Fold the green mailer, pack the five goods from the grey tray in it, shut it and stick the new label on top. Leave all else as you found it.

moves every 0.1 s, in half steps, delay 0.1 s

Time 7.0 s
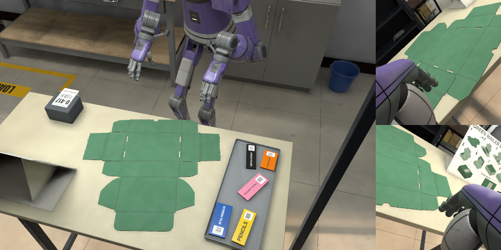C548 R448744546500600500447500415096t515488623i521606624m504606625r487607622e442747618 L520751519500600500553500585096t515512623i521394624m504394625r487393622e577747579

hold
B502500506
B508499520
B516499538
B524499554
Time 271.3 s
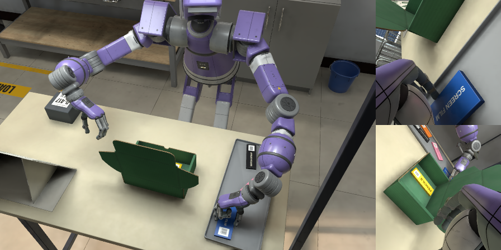C548 R411738452489594467595500470043t515518624i521575625m504576625r488576622e395726536 L528781384487591461596501471034t514488624i515421625m506456565r490459558e581723460

L502468503m500499498r500499499
L502478503
L501492502
Lr500499499
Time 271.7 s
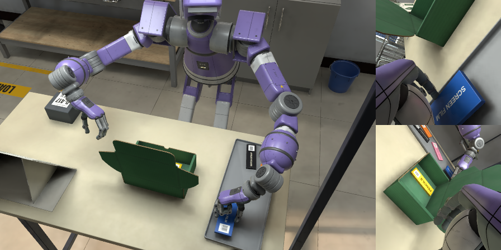C548 R411738452489594467595500470043t515518624i521575625m504576625r488576622e395726536 L529775385487591461596501471035t514488624i515421625m506455563r490458556e584721461

hold
L498496501
L499480506
L499460516
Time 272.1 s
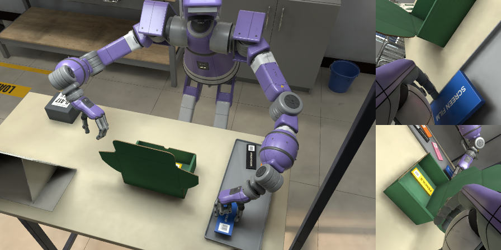C548 R411738452489594467595500470043t515518624i521575625m504576625r488576622e395726536 L528775385487591461596501471035t514488624i515421625m506455563r490457555e584721461

L499444541
L500438568
L496442586501502502500e578470536
L487450588
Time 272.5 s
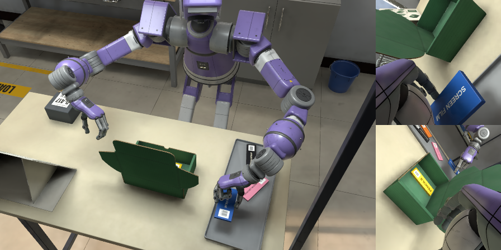C548 R411738452489594467595500470043t515518624i521575625m504576625r488576622e395726536 L528763395488591461596501471035t514487624i515421625m506455563r490457555e594717464

L472458588503504500500
L457470584
L440480579
L427490572503502500500
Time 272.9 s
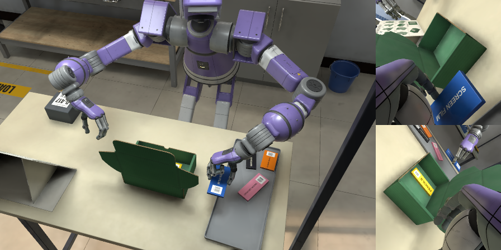C548 R411738452489594467595500470043t515518624i521575625m504576625r488576622e395726536 L522756413487591461595501470035t514487624i515421625m506455563r490457555e604713470

L417498562e475500481
L410502554t501483496i501515496e462502474
L407502547t501489497i501510497e451504470
L402500540t499508503i498493503m500502511r500503511e439508467
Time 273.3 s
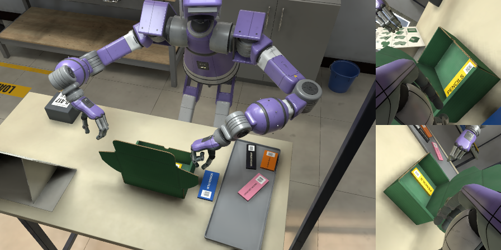C548 R411738452489594467595500470043t515518624i521575625m504576625r488576622e395726536 L502755426487592462595501469000t516461620i517446621m506455563r490457555e597713465

L400498534t499508504i498491505e430508465
L402498530t499506504i498493504e427506468
L402500528t500497501i500501501m500499503e422506472
L401502526t500495500i500505500e415506475
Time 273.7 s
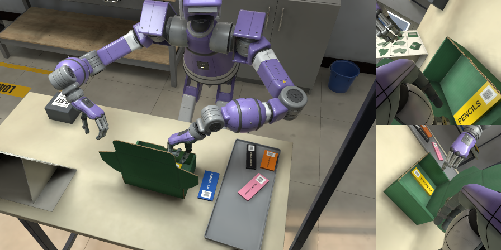C548 R411738452489594467595500470043t515518624i521575625m504576625r488576622e395726536 L484755432487592463595501469007t515469624i515437626m506457573r490460566e586714460

L400508524t500494500i501505500e411508480
L406516522t500495500i501505500e416512487
L421542518t500496500i501505500e431524495
L446566512t500496500i500505500
